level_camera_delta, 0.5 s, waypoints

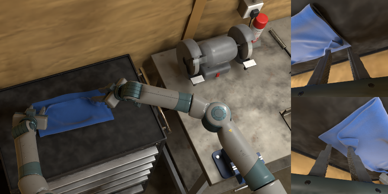R -4 1748 924, -53 79 32, -52 0 -85, 40. L -255 1747 839, 4 71 71, -100 0 6, 39. Camera 2753, 10 88 47, 99 -12 0

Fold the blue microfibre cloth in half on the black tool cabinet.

R518453486500500500504 L496453480500499501504
